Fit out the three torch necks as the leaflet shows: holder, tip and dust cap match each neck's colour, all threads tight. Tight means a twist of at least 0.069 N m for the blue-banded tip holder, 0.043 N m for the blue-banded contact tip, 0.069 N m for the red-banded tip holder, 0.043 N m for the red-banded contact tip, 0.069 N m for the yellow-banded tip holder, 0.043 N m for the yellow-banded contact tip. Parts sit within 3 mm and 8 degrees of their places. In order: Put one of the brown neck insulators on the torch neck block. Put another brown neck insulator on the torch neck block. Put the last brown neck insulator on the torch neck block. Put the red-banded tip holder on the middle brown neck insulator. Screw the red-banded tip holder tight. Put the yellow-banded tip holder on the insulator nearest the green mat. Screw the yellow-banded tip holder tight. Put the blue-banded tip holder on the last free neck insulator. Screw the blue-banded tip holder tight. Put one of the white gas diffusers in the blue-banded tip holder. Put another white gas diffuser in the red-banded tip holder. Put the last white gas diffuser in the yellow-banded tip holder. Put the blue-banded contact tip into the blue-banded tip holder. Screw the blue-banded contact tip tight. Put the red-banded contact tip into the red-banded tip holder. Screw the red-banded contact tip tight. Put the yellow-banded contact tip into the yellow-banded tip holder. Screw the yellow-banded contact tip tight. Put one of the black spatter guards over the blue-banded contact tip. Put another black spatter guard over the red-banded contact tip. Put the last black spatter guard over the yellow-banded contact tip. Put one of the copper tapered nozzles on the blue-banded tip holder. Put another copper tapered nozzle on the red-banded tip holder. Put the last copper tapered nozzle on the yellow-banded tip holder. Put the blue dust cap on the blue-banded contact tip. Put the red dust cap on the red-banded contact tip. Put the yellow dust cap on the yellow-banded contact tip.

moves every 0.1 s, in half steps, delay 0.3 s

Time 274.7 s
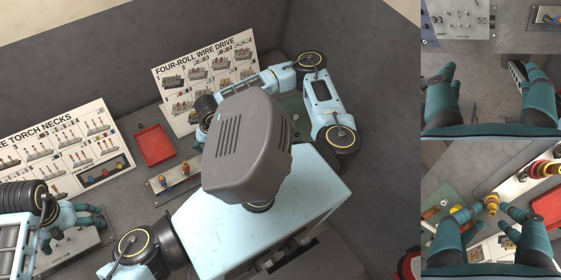C560 R496740377501600500400501510027t519478631i519522631m481521631r481479631e568673401 L415693296501600500587499549112t519566631i519434631m481434631r481566631e429643221

R503500501
R501500502
hold
hold
hold
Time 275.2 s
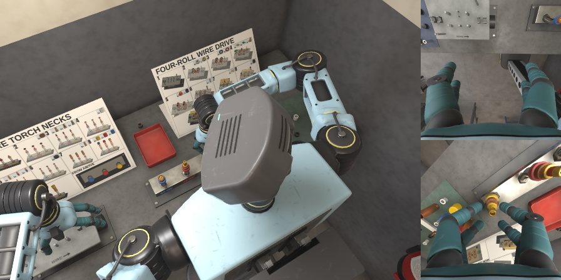C560 R496740378501600500400501509027t519478631i519522631m481521631r481479631e568673401 L415693296501600500587499549112t519566631i519434631m481434631r481566631e429643221

Rt500504500i500495500m500496500r500505500
hold
Rt500504500r500505500
Rt500504500i500495500m500496500r500505500
Rt500504500i500495500r500505500
Rt500504500i500498500m500496500r500505500
